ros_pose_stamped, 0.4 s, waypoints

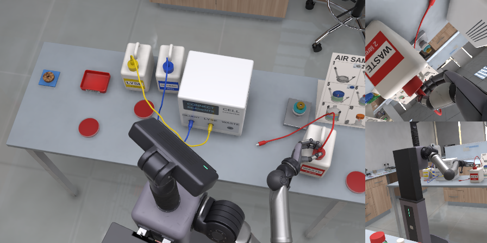R 466 -352 1030, 54 -83 -15, 82 56 -11, 10, tips 13 28 105, 18 51 105, 3 50 106, -11 45 102. Base. Camera -214 -244 2538, 36 22 -91, 41 -91 -6
pose: {position: {x: 0.4662, y: -0.3515, z: 1.0304}, orientation: {x: 0.324, y: 0.687, z: -0.342, w: 0.553}}
gripper: {position: 0.0098}
thumb: {thumb_x: 0.0132, thumb_y: 0.0284, thumb_z: 0.1046}
index: {index_x: 0.0183, index_y: 0.0515, index_z: 0.1055}
middle: {middle_x: 0.0034, middle_y: 0.0501, middle_z: 0.1060}
ring: {ring_x: -0.0108, ring_y: 0.0454, ring_z: 0.1016}
base: {forward: 0.0000, left: 0.0000, turn_left: 0.000}

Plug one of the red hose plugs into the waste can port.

pose: {position: {x: 0.4656, y: -0.3495, z: 1.0314}, orientation: {x: 0.326, y: 0.687, z: -0.335, w: 0.556}}
gripper: {position: 0.0324}
thumb: {thumb_x: 0.0121, thumb_y: 0.0150, thumb_z: 0.1038}
index: {index_x: 0.0180, index_y: 0.0615, index_z: 0.1054}
middle: {middle_x: 0.0036, middle_y: 0.0617, middle_z: 0.1044}
ring: {ring_x: -0.0099, ring_y: 0.0598, ring_z: 0.1018}
base: {forward: 0.0001, left: -0.0002, turn_left: 0.000}
